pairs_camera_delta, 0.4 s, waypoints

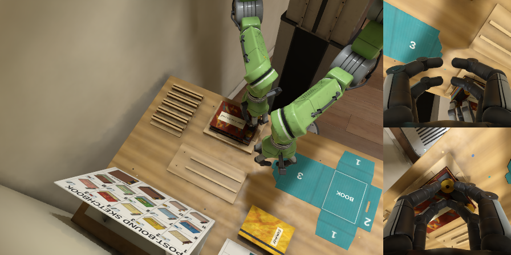R 219 -33 1055, 9 45 89, 41 80 -44, 19, tips 19 -17 146, 18 18 146, -18 5 146, -18 -7 146. L 258 102 931, 10 45 89, -99 -2 11, 12, tips 18 14 131, 18 -14 131, -18 -14 131, -18 14 131. Base. Camera 1014, -9 -45 -89

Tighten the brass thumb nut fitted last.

R: position x=-1 y=-7 z=+3 rotation rx=+2.3 ry=+11.2 rz=+21.9 grip=-15 thumb thumb_x=-1 thumb_y=+7 thumb_z=-2 index index_x=-1 index_y=-12 index_z=-5 middle middle_x=+0 middle_y=-11 middle_z=-5 ring ring_x=+0 ring_y=+10 ring_z=-5 | L: position x=+0 y=+0 z=+0 grip=-1 thumb thumb_x=+0 thumb_y=+0 thumb_z=+0 index index_x=+0 index_y=+0 index_z=+0 middle middle_x=+0 middle_y=+0 middle_z=+0 ring ring_x=+0 ring_y=+0 ring_z=+0 | base forward=+0 left=+0 turn_left=+0.0
